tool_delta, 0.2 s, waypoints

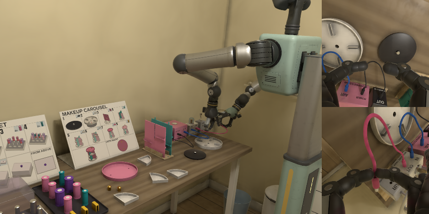R 449 626 1860, -60 77 -23, -70 -64 -30, 1, tips 0 -11 129, 23 85 142, 0 7 131, -23 84 142. L 315 570 1596, -3 100 1, -50 0 -86, 22, tips 0 21 129, 23 -103 129, 0 -19 130, -23 -102 129. Base. Camera 1492, 2 27 96, 100 -6 0

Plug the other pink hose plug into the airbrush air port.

R489515526483513485499t500510494i500496502m500485490r500497502 L500500500500500501501t500501500i500500500m500501500r500501501 B500499500
